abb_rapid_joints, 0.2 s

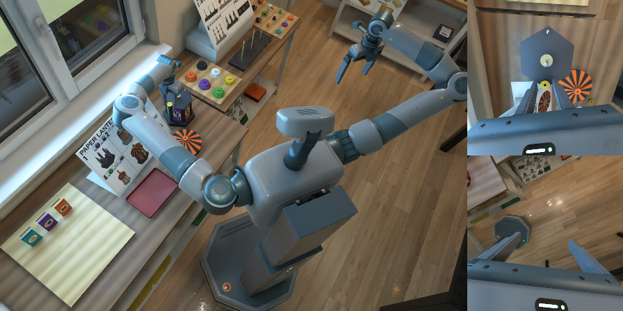R joints 13 112 12 120 -58 100 -148, 361 -484 475, 0 0 -100, 0 -100 0, 128. L joints 95 28 -109 76 -82 75 1, 717 199 166, 0 1 -100, -72 -70 -1, 40. Torso joints 735. Base. Camera -291 456 1490, 42 -28 -87, -41 -91 9
T_ROB_R: MoveAbsJ [13.1,111.9,12.0,119.6,-58.2,100.1,-147.8], vmax, fine, tool0;
T_ROB_R: g_MoveTo 128.0;
T_ROB_L: MoveAbsJ [94.6,27.7,-109.0,75.6,-82.1,74.8,0.6], vmax, fine, tool0;
T_ROB_L: g_MoveTo 40.0;
Set_torso [734.8];
Set_base [0.0,0.0,0.0];

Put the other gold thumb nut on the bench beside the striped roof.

T_ROB_L: MoveAbsJ [94.4,27.9,-108.9,75.7,-82.1,74.5,0.5], vmax, fine, tool0;
Set_base [0.0,-0.1,0.0];
